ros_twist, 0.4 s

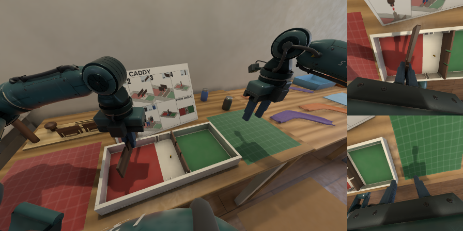R 476 -187 173, 0 0 -100, 50 -87 0, 45. L 315 192 129, 2 1 -100, 21 -98 -1, 5. Base. Camera 114 17 414, 78 16 -61, 20 -98 0

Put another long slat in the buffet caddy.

right_twist: {linear: {x: 0.000, y: 0.000, z: 0.000}, angular: {x: 0.00, y: 0.00, z: 0.00}}
right_gripper: {position: 0.045}
left_twist: {linear: {x: 0.054, y: -0.153, z: -0.026}, angular: {x: 0.00, y: -0.05, z: 0.62}}
left_gripper: {position: 0.000}
cmd_vel: {linear: {x: 0.000, y: 0.000}, angular: {z: 0.000}}
